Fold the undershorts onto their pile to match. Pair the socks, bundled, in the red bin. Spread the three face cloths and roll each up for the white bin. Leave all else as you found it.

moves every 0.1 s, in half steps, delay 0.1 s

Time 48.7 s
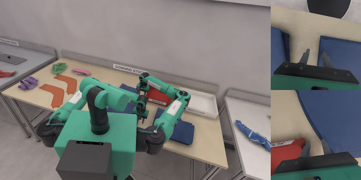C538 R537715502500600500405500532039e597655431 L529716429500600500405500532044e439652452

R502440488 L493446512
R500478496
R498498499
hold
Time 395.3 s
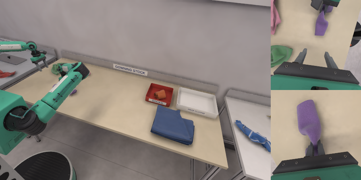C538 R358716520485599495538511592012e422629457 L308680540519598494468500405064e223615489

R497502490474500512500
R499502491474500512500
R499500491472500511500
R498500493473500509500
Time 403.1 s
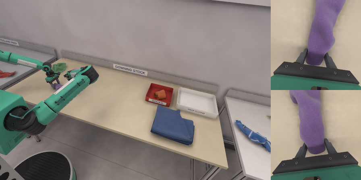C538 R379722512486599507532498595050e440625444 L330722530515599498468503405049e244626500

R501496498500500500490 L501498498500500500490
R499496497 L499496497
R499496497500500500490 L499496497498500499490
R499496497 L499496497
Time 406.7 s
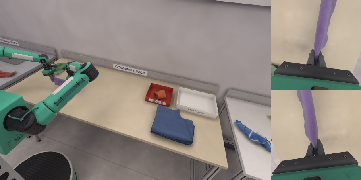C538 R380703512486599505532500595011e442617439 L329704530515599496468501405012e240618496

hold
R505502515512502496500 L503502514511500498500
R509506529524502492500 L510506529524500494500
R511510534529500491500 L513510535529500491500
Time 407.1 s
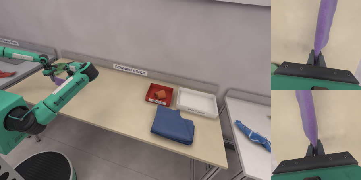C538 R380704514488599511532494594011e442617439 L330704532516599501468506405012e240618496

R512510532529500490500 L512510532529500490500
R509510529529500490500e495496502 L511510528532500488500e490512503
R506512524529500490500e503508503 L511510523532500488504e490514503
R504512518531500490500e510520502 L508512518531500490500e488518504
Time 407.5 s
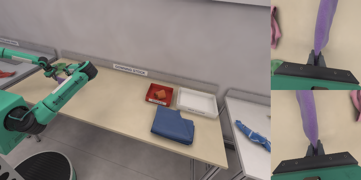C538 R383706521495595530531473591011e440615439 L332707538523595521469528409011e239618496

R504512512531502490500e512524502 L505512515531500490500e485524505
R504512508531502490500e508520503 L503514510531500490500e485526505
R502514505531500490500e511526504 L504514506532500488500e483534506
R500518504531500490500e517542506 L502516505532500488500e478550509
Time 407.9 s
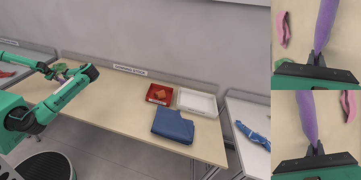C538 R383709524501587550528452583011e443618439 L333710541529586541472549417012e236622496

R500518504532500488500e514546509 L502516505532500488500
R503516503532500488500e509542510 L500516504531500490500
R502514501529500490500e507540509 L500512500529500490500
R500514496522500493500e505534508 L500512494521500491500
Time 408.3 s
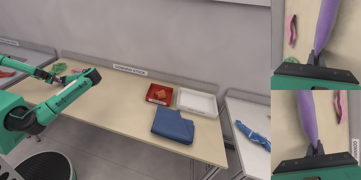C538 R384713525507573568524433570011e446626440 L333714542535573558476567430012e232631498

R495512490 L497512490512500496500
R495512483507500498500 L495512485507500498500
R494512481507500498500 L494512483507500498500
R495508483507500498500 L495508485507500498500
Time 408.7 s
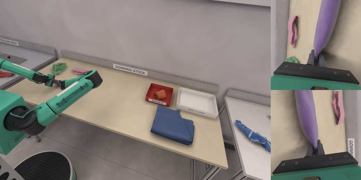C538 R383717522509567573522427564011e447631441 L333717540537567564478573435012e229638499

R496504488505500498511 L496504488505500498510
R500498496 L500498496
R503492503503500499525 L501490503503500499522
R505486510 L503486510
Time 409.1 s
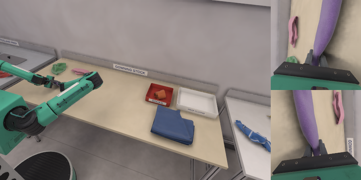C538 R382717521510565575521425562032e447633441 L332718538538565565479575438032e228640499

R505488510500500500517 L505484510500500500517
R503484510 L505484510
R501492503497500501500 L502488505
R498492495496500500500 L498492495497500501500
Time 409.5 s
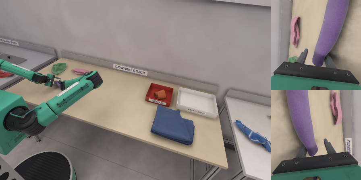C538 R383715523510565575521425562056e447632441 L333715541538565566479575438056e228639499

R494494481493500502500e496488499 L494496481493500502500
R491498467492500504500e500486496 L490498469492500504500
R489498462492500504503 L487498461492500504504
R488498464492500504500 L487500461492500504500e500486496
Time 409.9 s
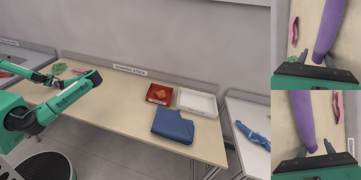C538 R382714519509569572523428566057e447629440 L332715537537569563478572434058e227637498

R488498468490500503497 L491500467489500502496e500484496
R488494476484498509500 L497494473482502504500
R485488482475496514497 L501488475473504505493
R484480486473494516500 L505480476469506503500
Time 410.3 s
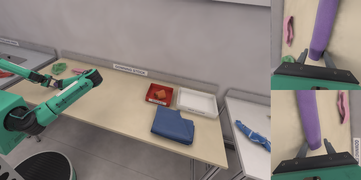C538 R379714513504576565525437573053e448627438 L330714530536576554476564427053e226633496

R481474487472494517497e496464488 L508474477467506503497
R482470491472494517500 L510472480467504503500
R481472493474496518495 L511474483467504503495
R485480494475496516500 L512480485469504503500
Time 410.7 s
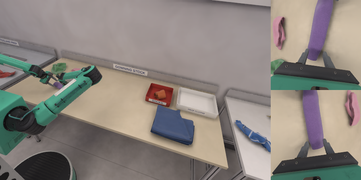C538 R375708511492587548529456585045e448620435 L332709526536587534472544415045e227625495

R486484497475498516495 L512484490471504502495e516494504
R487486501477498517500 L513486494471502502500e516504508
R490486505477498515495 L512486496471502502495
R490488509477498515500 L513488499471502502500
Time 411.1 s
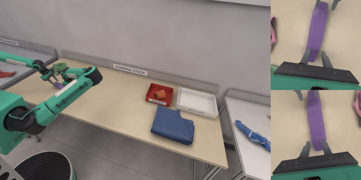C538 R372705512479593529532478592035e449622436 L335706525535593511469522407035e230625496

R490490511477498515495 L515490501472502500495
R491490514477498517500 L515490506472502500500
R493490514479498516500 L517492506474502501500
R497494509488500510500 L511494504484500503500
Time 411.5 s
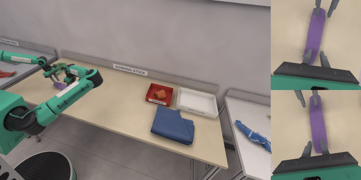C538 R371703514469594515532496595030e448627438 L338704526534594493468505405030e233628498

hold
R499498497500500500500 L500496496500500500500
hold
R500500500498500499506 L499500502498500499506
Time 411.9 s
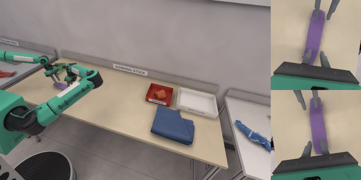C538 R370703515466593511532500595030e448630440 L339704526533594489468500405030e236630499

R506506513486500503500 L503506514488500504500
R510512525474500507512 L508512524476500508506
R510516529469500510500 L512516530468500512500
R509516527468500512505 L509516527466500511506
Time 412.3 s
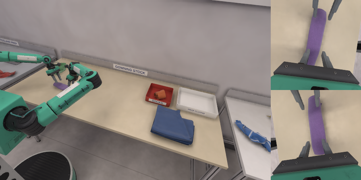C538 R372705519463593499532513594042e445634443 L340706530530593478468487406042e240633501

R506514519468500512500 L508512518469500510500
R504512512469500510506 L504512512469500510506
R502512507469500510500 L502514505468500512500
R501516503471500510500 L501516503471500510500
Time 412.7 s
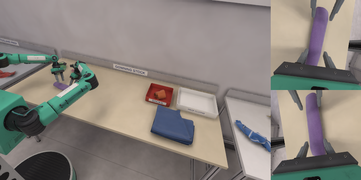C538 R373708523456587478530538588053e438643451 L341709535523587456470463412054e253641504

R501520498480500508500 L503518499480500508500
R500522496 L500522496
R500522496497500501500 L498522495497500501500
R500524496e484516509 L499524497497500501500e517514500
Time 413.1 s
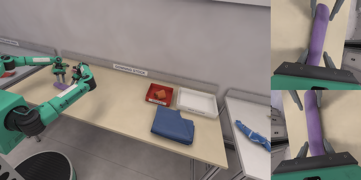C538 R373713523451581468528549582053e432649455 L341714535519581445472451417054e261647505

R501522498498500499500 L501522498
R501516498498500499492 L499516497497500501491
R498510495 L498510495500500500500
R496504492500500500493 L498506493503500499485
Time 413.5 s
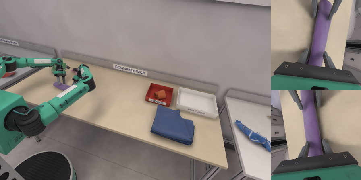C538 R373717523451580466528551581045e431652456 L341718535518580443473449419045e263650505

R497502490503500499500 L496502492
R497502490503500499490 L496502492503500499490
R498502493 L499502491
R500502496500500500490 L498500493500500500490
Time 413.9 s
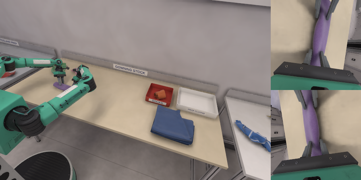C538 R372718522452581467528550582028e432652455 L341719533519581445472450418028e261650505

R500500496 L498500495499500502490
R500500496499500502496 L500500496497500501497
hold
R499500497497500501494 L499500497497500501494
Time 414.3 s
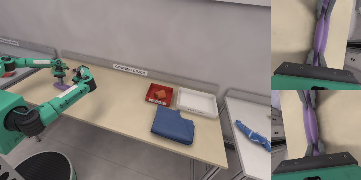C538 R372719522451580467527551582016e432652455 L341719533518581444473449418015e261650505

R499500497
R499500497498500499493 L499500497497500501496
R501500498498500499500
R501500498497500501500
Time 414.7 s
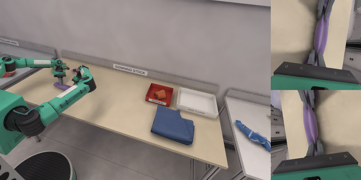C538 R372719522451580465527552581009e432653455 L341719533518580442473448419010e262650505

hold
hold
R501500496501500498504
hold
hold
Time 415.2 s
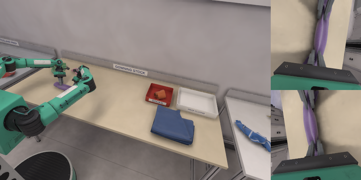C538 R372719522450579464527553581009e431653456 L341719533518580442473447419010e262651505

hold
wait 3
R499494497510500495500 L499496497510500497500
R500490496520500492500 L499490497522500493500
R498486493527500491500 L498486495527500491500
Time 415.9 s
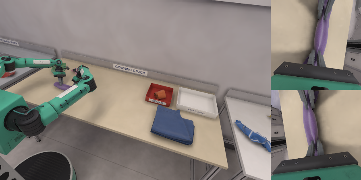C538 R372718522452582468528548583010e432652455 L341719533519582446472452417010e261650505

R500484494527502491500 L498486493527500491500
R498486493527500491500 L498486493527500491500
R498488493526500493500 L498486493527500491497
R499488491526500493500 L496488492527500491500
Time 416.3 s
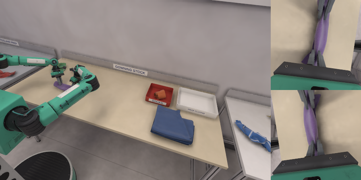C538 R372716520458590485531529591009e439645450 L341716532525589463469471409009e251644504

R497488490527500491500e518466481 L496488492527500491500
R497488490528500489500 L495490490529500491500e469474491
R498488489528500489500 L495488490529500491500e470470489
R497488486529500491500 L496488488529500491500e471470487
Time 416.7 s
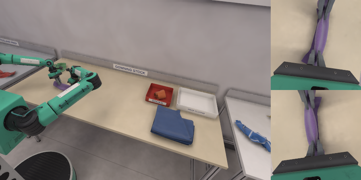C538 R371714519464593503532509594009e444638445 L340714530531593481468492406009e242638502

R495488483529500491500 L495488485529498491500
R495488483529500490500 L494488483529500490500
R494488483529500490500 L494490483529500490500
R494492481529500490500 L492492482529500491500
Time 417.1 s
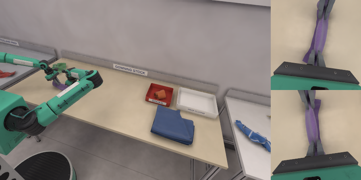C538 R370712516471593524532486594008e447630440 L339712527538593501468514406009e235631499

R495494479529500490500 L492494480529500491500
R494498476529500490500 L494498476529500490500
R493502474529500490500e493472495 L490504475529500490500e477498492
R491508471529500490500e496490499 L489508472529498490500e471524498
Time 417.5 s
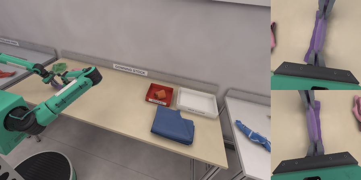C538 R369711512477587543530464588008e447622437 L337712523544587520470536412009e230626496

R490512469529500490500e506516502 L491510473531498490500e470540500
R491514471529502490500e513538505 L490512475531500490500e474546501
R495512475529502490500e514546507 L492512476531500490500
R494514476526500493500e512548509 L492512476527500491500
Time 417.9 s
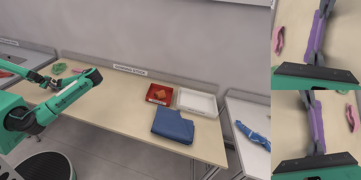C538 R367714506484578561527444579008e448624437 L335714517550578538473556422009e223632495

R492514476524500494500e507546509 L491514478522500491500
R494510481522500493500 L494512483520500492500
R497506486520500492513 L494506487519498494513
R500500496 L498498495
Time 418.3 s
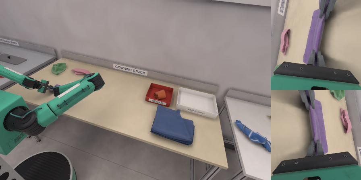C538 R365717502487567573523431568013e450633438 L334717513555567550477569432009e219643495

R503494503504502500517 L503494503504500500525
R505486510 L507486511
R506484513500500500517 L506484513500500500517
R504484512 L505484510
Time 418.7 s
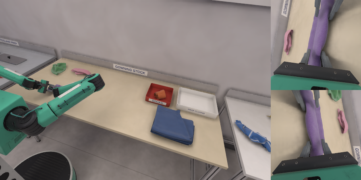C538 R366715503488565575523428566049e451635438 L334716514555565552478572434049e219645495

R502488505 L502488505
R500492496497500501500 L500492496497500501500
R495496483493500502503 L495496483495500502503e504486500
R491498473491500501500 L491498471492500504500e503482499
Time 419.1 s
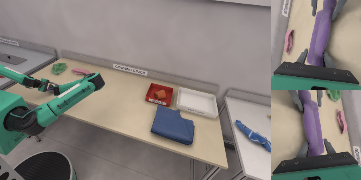C538 R366713504488566574523430567059e451633438 L335714515554566552477571433059e219643495

R489500466490500503500 L489500466490500503500
R489500466492500504500e501490498 L488500468490500503500
R492498469490500503496 L490500471490500503496
R494494476483500505500 L494494476483500506500
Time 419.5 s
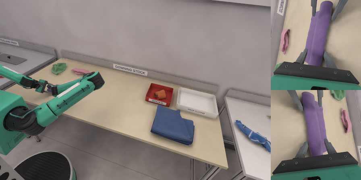C538 R364713497486571569525434571059e451631437 L332714509553571547476566428059e218640494

R494490481476500508494 L495490479475500510495
R495480483471500510500 L496480482472502511500e514440492
R495474485469500510494 L495474483471502510494
R495472485471498510500e489446483 L495472485471500510500
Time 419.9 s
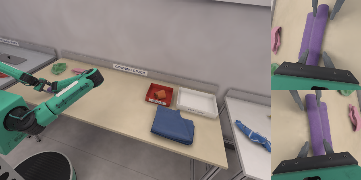C538 R363711494482581556528450582043e450624435 L331712505548581533472550418044e219632493

R495474490471498510492 L495476490469500510492
R501480498471500510500 L501482498469500510500
R503486510471500510492 L505484508471500510492
R510488525471500510500 L509486522471500510500
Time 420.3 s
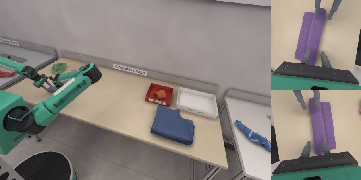C538 R363706493475590537531471591028e448615432 L331707504542590514470529409028e221624491

R514488537469500510492 L513488535471500510492
R516488549469500510500 L517490547469500510500
R517492553473500509500 L519490552471500509500
R511496534483500506500 L513494533483500506500
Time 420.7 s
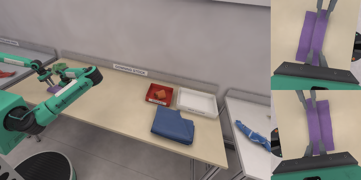C538 R366704503468594514532497595019e449622436 L334705515534594492468503405020e229627496

hold
L500496496500500500500
R500496496
L498500499
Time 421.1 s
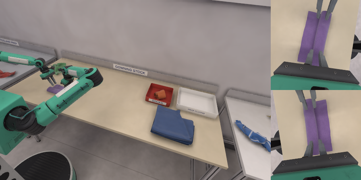C538 R367703505467594511532500595019e449624436 L335704516533594489468500405020e230628497

hold
hold
R505516515495500502506 L507516515495500502506e522512510
R511532534490500503512e485536529 L513532535490500503511e538526518
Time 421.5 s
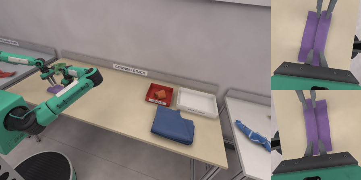C538 R367704505467594511532500595019e449624436 L335705516533594489468500405020e230628497

R515544546488500504500e481544534 L517544547488500504500
R514542543490500505500 L514540543488500504500
R509532522492500504500 L509530522
R502520505 L502520505
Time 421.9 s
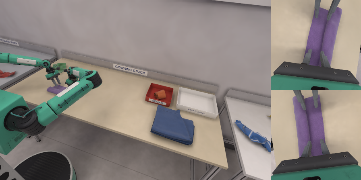C538 R370713514464593503532510594031e446632442 L338714526530593480468490406031e238634501

R500514496 L500514496500500500500
R500514496 L499514497
R501516498 L501518498
R500518500 L501518498
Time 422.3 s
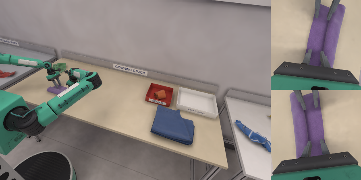C538 R370717514464593502532510594031e445635443 L338717526530593480468490406031e240637501

R500518500 L501516498500500500500
R499516497498500499500 L499514497
L499510497
R501502498500500500508 L498502499500500500509
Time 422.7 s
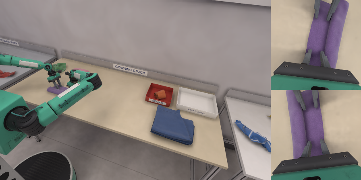C538 R370721514464593502532511594031e445638444 L338721525530593480468490406031e240639502

R500500494 L498500495
R499500491502500501507 L498500493500500500508
R497500490503500499500 L497500490502500501500
R497502490503500499507 L497500490503500499507
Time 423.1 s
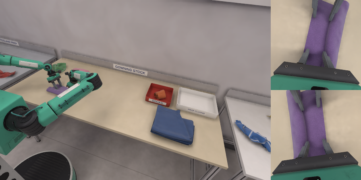C538 R370720514463593503532510594047e445638444 L338721525530593480468490406047e240639502

R496500488 L496500488
R498500489500500500507 L497500490502500501507
R498502489 L497500490502500501500
R498502489503500499507 L497500490502500501507
